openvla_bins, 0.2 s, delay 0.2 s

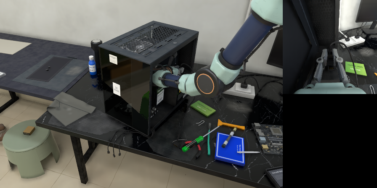R 189 -124 1172, 56 -22 80, 80 38 -46, 15. Base. Camera 789, 1 -82 -58

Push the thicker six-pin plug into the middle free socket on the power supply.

128 128 129 128 127 127 23 128 128 128
